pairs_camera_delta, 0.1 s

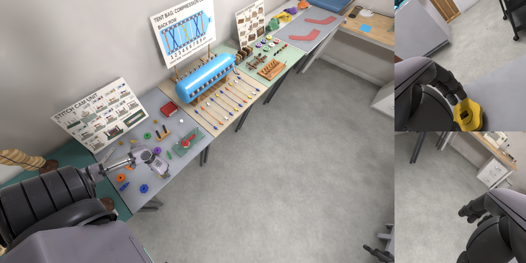R 509 414 445, 0 47 88, 71 -62 33, 96, tips 15 -12 123, 26 105 124, 5 106 125, -16 106 122, -40 102 103. L -209 243 865, -1 47 88, -82 -51 26, 47, tips 15 -13 124, 23 -75 125, 5 -77 125, -11 -40 66, -27 -38 60. Base. Head 45 62. Camera 899, 0 -47 -88

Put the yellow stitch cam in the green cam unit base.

R: position x=+0 y=+0 z=+0 | L: position x=+2 y=-10 z=-10 rotation rx=-0.1 ry=+0.1 rz=+0.2 grip=-18 thumb thumb_x=+1 thumb_y=-13 thumb_z=-1 index index_x=+0 index_y=+4 index_z=-1 middle middle_x=+0 middle_y=+5 middle_z=-1 ring ring_x=+0 ring_y=+0 ring_z=-3 little little_x=+0 little_y=+0 little_z=-3 | base forward=+0 left=+0 turn_left=+0.0 | head pan=+0.1 tilt=-0.2
